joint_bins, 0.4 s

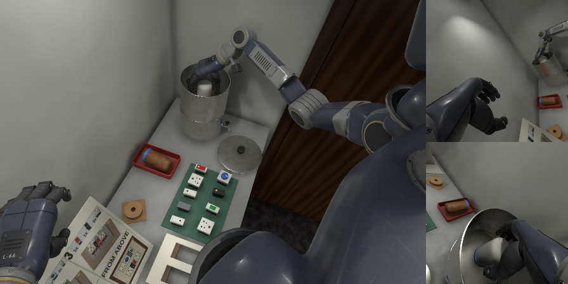R joints 24 55 -30 50 55 -78 -54, 642 -213 945, -1 0 -100, 61 79 0, 73, tips 15 3 124, 21 91 126, 4 91 126, -13 91 122, -28 92 108. L joints 70 37 -4 119 88 -111 -26, 355 342 1184, 44 -25 -86, -74 43 -51, 43, tips 15 -18 124, 21 -76 125, 4 -76 125, -13 -77 122, -27 -79 110. Torso joints 652. Base. Camera 100 284 1638, 40 -43 -81, -64 -76 9

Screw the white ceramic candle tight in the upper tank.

128 128 128 128 128 128 128 149 128 133 128 128 122 128 128 122 128 128 123 128 128 122 128 128 128 128 128 128 128 128 115 128 128 128 128 128 128 128 128 128 128 128 128 128 128 128 128 128 128 128
